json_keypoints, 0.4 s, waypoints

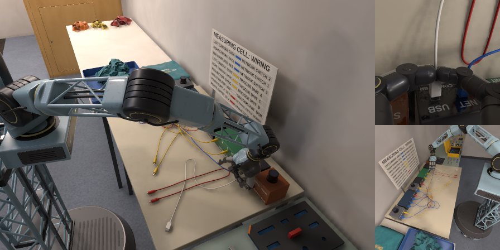R 800 -172 39, -14 24 -96, -21 94 27, 0, tips 0 -13 158, 30 95 176, 0 7 160, -30 102 174. Base. Camera 413 -843 909, 19 76 -62, 97 -23 1
{"arm": {"points": [816.4, -201.0, 154.5, 802.0, -181.4, 36.6, 797.8, -162.6, 41.9], "thumb": [0.0, -13.5, 157.8], "index": [30.3, 95.4, 175.9], "middle": [0.0, 7.0, 160.3], "ring": [-30.3, 101.7, 174.1]}, "base": [0.0, 0.0, 0.000]}

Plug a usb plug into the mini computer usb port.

{"arm": {"points": [822.3, -199.2, 157.5, 807.3, -180.0, 39.6, 802.6, -161.3, 44.9], "thumb": [0.0, -6.6, 153.6], "index": [30.3, 95.9, 175.6], "middle": [0.0, -4.4, 153.5], "ring": [-30.3, 108.3, 169.5]}}
